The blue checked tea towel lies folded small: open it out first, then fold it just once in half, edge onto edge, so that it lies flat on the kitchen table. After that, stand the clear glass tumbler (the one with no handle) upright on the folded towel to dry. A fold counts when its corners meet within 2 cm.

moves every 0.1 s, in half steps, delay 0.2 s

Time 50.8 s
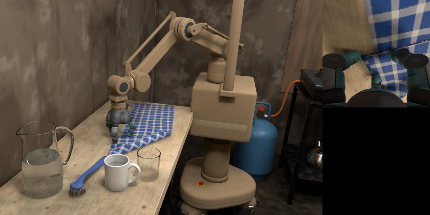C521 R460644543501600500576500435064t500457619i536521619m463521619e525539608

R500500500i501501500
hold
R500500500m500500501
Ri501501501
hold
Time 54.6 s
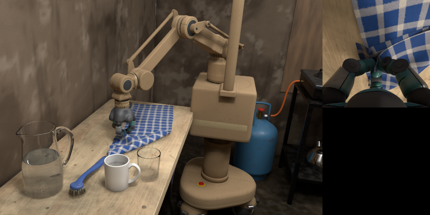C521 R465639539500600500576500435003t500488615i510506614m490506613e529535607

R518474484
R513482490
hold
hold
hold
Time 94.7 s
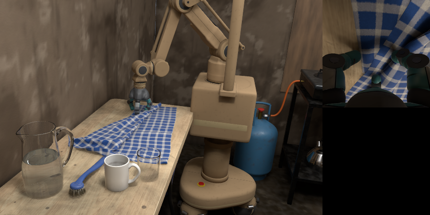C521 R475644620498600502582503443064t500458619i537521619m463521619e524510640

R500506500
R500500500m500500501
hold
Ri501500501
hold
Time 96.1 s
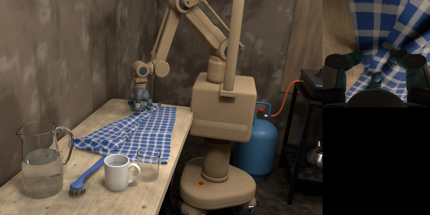C521 R476644619498600502582503443053t500464619i533519620m468518620e523510640

R504502499t500507497i490494495m510494495
R504502499t500514492i482489487m519489486
R503502497t500517489i479488482m522487481
R503500497t500514492i484490487m517490486
R504498499t500507496i491495494m509495494
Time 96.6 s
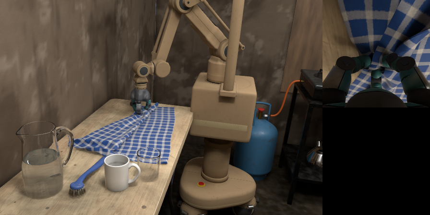C521 R476645619498600502582503443013t500482615i515508614m486508614e524510639

R504498499t500502499i493496495m506496495
Rt500501500i495497497m505497497
R503500497t500499501i497498498m503498498
Rt500498502i499499500m501500500
Rt500497503i501501502m499501502
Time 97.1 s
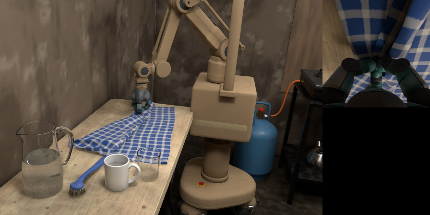C521 R477644618498600502582503443003t500488613i511506612m491505612e524510639

Rt500496503i503502503m497502503
Rt500496503i504502503m496502503
Ri504502503m496502503
hold
R503496500t500504498i495497497m505497497
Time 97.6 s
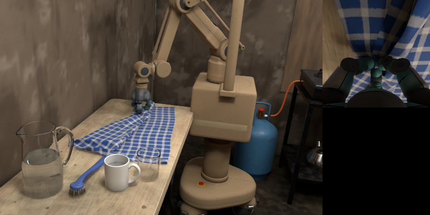C521 R477645618498600502582503443010t500483617i513508615m488507615e524510639

R503492500t500511493i487493489m513493489
Rt500513490i484491484m516491484
R500496500t500510492i487492487m513493487
R500494500t500506495
R500490500
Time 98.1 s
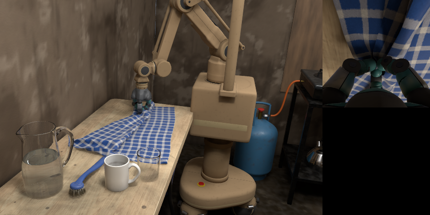C521 R478644618498600502582503443003t500489613i511507614m490506614e525509639

R500484500t500505496
R500478500
R500470500
R501466501
R500468500
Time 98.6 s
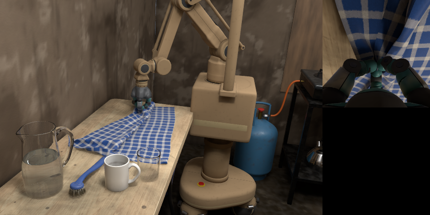C521 R478640618498600502582503443002t500490613i511506614m490506614e528506640

R500472500
R500482500
hold
hold
hold
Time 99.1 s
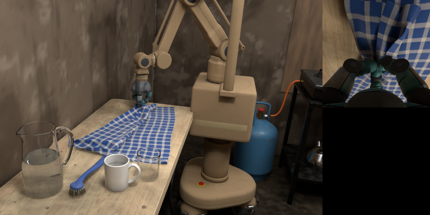C521 R478633618498600502582503443002t500490613i511506614m490506614e532502642

hold
hold
R500514500
R500528500
R500536500
R500536500
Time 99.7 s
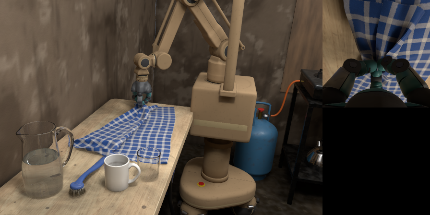C521 R478635618498600502582503443002t500490613i511506614m490506614e531502642

R501534501
R500530500
R500518500
R500508500
hold
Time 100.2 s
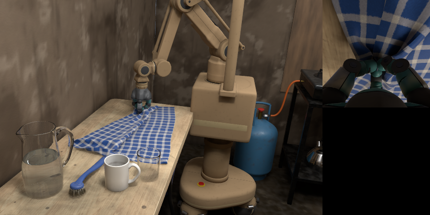C521 R477644618498600502582503443002t500490613i511506614m490506614e525509639

hold
Ri487493488m512493488
R499498501t500497501i495497495m504498495
R497498503t500484505i512507503m487508503
Rt500472507i521512505m478513505
R499500501t500475505i526515506m473516506
R499500501t500481503i520511504m480512504
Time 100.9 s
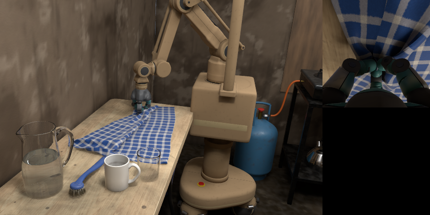C521 R477644618498600502582503443012t500482615i514508614m487508614e524510639

R497500503t500489501
Rt500494500
R499500501i504502500
R499500501i503502500m497501500
R496500501i503502500
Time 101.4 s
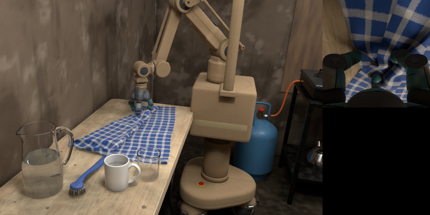C521 R477644619498600502582503443062t500458620i536521619m464521619e524510639

hold
R499500501
R499500501
R497500503m499501501
hold
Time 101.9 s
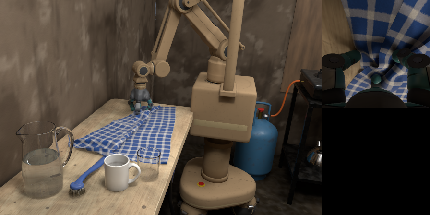C521 R476644619498600502582503443066t500457619i538522619m463522619e524510640

R499500501i500500501
hold
Rm500500501
Ri499500500
R500496500
R500474500i499499500m501500500
R500450500
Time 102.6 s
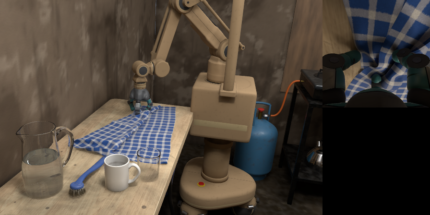C521 R476644619498600502582502443066t500457619i538522620m463522620e524510640

R500434497
R496434490
R483444472m500500499
R468456450
R455470429499500499500
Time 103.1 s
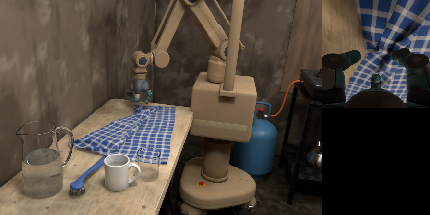C521 R474629617498600502582503443065t500457619i537521620m463521620e533501643

R448482416
R445488410
R445490410497500500500
R446490415
R449490420
